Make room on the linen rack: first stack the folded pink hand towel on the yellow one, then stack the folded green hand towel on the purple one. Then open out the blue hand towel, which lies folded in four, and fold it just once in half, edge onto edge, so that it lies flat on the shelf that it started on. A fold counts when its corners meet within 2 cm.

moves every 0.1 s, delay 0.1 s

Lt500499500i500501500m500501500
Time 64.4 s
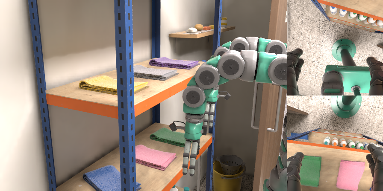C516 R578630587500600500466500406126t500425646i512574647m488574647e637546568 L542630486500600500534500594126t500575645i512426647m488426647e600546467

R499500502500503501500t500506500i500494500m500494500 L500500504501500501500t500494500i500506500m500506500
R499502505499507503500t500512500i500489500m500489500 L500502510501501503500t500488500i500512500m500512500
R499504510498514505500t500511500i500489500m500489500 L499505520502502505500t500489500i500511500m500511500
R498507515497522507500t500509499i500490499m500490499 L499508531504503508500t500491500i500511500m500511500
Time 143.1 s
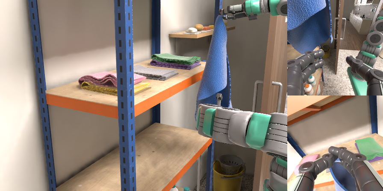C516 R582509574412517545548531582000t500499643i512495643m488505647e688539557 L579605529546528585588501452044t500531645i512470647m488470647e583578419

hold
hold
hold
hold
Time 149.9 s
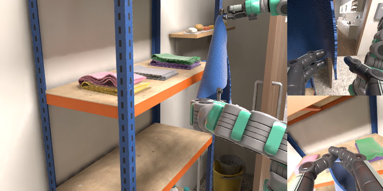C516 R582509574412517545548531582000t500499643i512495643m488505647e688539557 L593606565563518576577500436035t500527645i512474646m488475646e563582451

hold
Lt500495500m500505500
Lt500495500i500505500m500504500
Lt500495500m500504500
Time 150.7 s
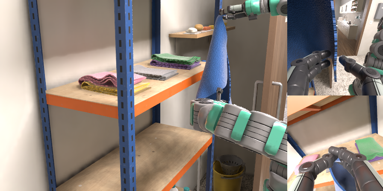C516 R582509574412517545548531582000t500499643i512495643m488505647e688539557 L593606565562518576577500437014t500515645i512484646m488483646e563582451

Lt500495500i500505500m500504500
Lt500495500i500505500m500505500
Lt500495500i500505500m500505500
Lt500495500i500505500m500505500
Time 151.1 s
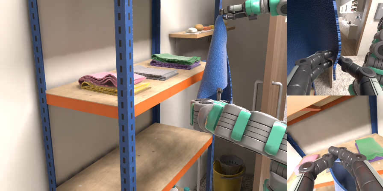C516 R582509574412517545548531582000t500499643i512495643m488505647e688539557 L593606565562518576577500437003t500509645i512490647m488488647e563582451

Lt500495500i500505500m500505500
Lt500494499i500506499m500506499
Lt500498499i500507499m500507499
Li500508499m500508499
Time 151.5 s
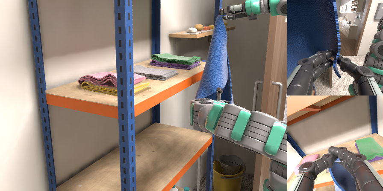C516 R582509574412517545548531582000t500499643i512495643m488505647e688539557 L593606565562518576577500437001t500509647i512491648m488490648e563582451

Li500508498m500508498
Li500507498m500509498
Lt500483492i500513494m500512494
Lt500471484i500521488m500521488
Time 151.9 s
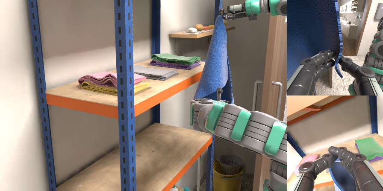C516 R582509574412517545548531582000t500499643i512495643m488505647e688539557 L593606565562518576577500437000t500511647i512495648m488493648e563582451

Lt500463476i500528483m500528483
Li500528483
Rm500474485
hold
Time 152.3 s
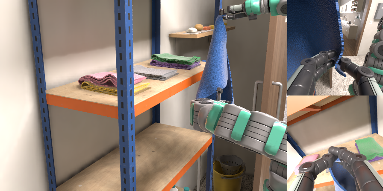C516 R582509574412517545548531582000t500499643i512495643m488505647e688539557 L593606565562518576577500437000t500509646i512496648m488494648e563582451

hold
hold
hold
hold
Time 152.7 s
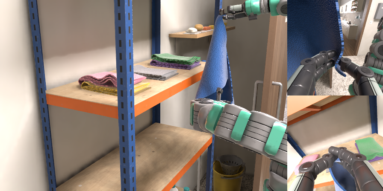C516 R582509574412517545548531582000t500499643i512495643m488505647e688539557 L593606565562518576577500437000t500509646i512496648m488494648e563582451

hold
hold
hold
hold
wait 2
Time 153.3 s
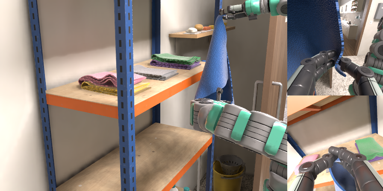C516 R582509574412517545548531582000t500499643i512495643m488505647e688539557 L593606565562518576577500437000t500509646i512496648m488494648e563582451

hold
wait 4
R501501500497501501500
R502503500493502502500 L499500499500500501500
R503505501487502504500 L497499497499500502500
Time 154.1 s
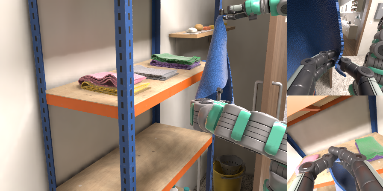C516 R582510574413518545549534580000t500499643i512495643m488505647e688539557 L593606565562518576577500436000t500509646i512496648m488494648e563582451

R504508501481502506500 L496498495499499503500
R506511501475503508500e509502500 L496498494499499504500
R508512501470504510500e512503500 L495498493498499504500
R509513501466504511500e513503504 L494497493498499505500
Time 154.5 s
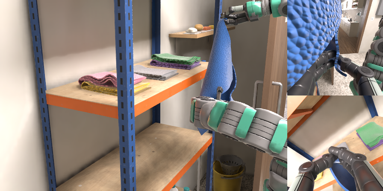C516 R584514574412523543547562563000t500499643i512495643m488505647e691539557 L591606563561522576578503437000t500509646i512496648m488494648e565580450

R509514502465504511500e513504508 L494497492498499506500
R508516503465505511500e512505514 L494497490498498506500
R507517503465506510500e511505516 L493497488497498507500
R507520503465506508500m500473484e508505518 L491497487496498508500
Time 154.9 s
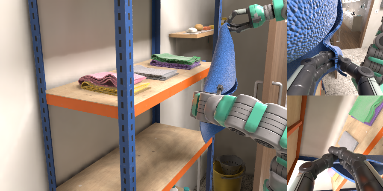C516 R588521575411528536536591518000t500500643i512495643m488506647e697541561 L588605559556530577579508439000t500509646i512496648m488494648e569574447

R506522504464507506500e509505516 L490497487496498509500
R506523504464508506500e508506519 L488497486496498510500
R507524505464508505500e508507519 L486497485496497511500
R506525506464508504500e508507520 L486497484496497511500
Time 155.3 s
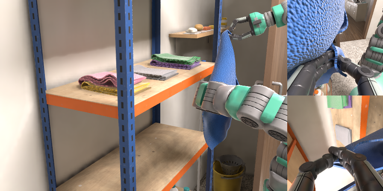C516 R591531576411536528525590465000t500500643i512495643m488506648e701544568 L583604552548542577579516441000t500508646i512496647m488494648e576567443

R504527507464510503500e507508520 L486496483496497512500
R504528507465511503500e506508517 L485497483495497513500
R504529509465512502500e506509520 L484497483495497514500
R504529510465512501500 L483497482495496514500
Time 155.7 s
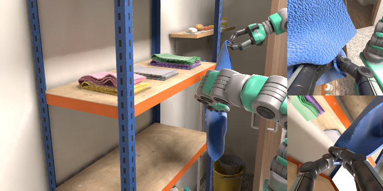C516 R593543579412544520512559420000t500500643i512495643m488506648e704548576 L576602545536555576578527444000t500508646i512496647m488494648e585560440

R502532510465513499500 L482497481494496515500
R502533511466514498500e502510515 L481498481494496516500
R501533511466515498500e500512519 L480498480494496516500
R501534512467516498500e500512515 L479497480494496516500
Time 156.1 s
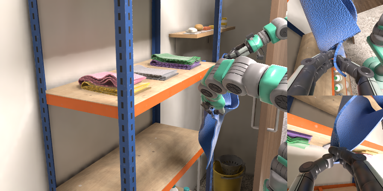C516 R593558584415552511494511401000t500500643i512495643m488506648e706552584 L568602536517567572574540445000t500508646i512496647m488494648e595554438

R501535513468517496500e500511508 L479497479494495517500
R500537513468518495500 L478497479493495518500
R499537513469519495500e494512510 L477497479493495518500
R498537513470521494500e493512510 L477498480494495517500
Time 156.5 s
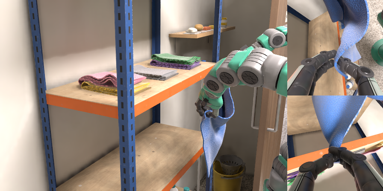C516 R593574589421561505468465412000t500500643i512495643m488506648e706558589 L558601527494575566565553446000t500508646i512497647m488493648e606550437

R498536512471522494500 L478499480494496517500
R498535511473522493500 L479499480494496516500
R498533510476522493500 L480499481494496515500
R498529509480519494500 L484499484495496513500
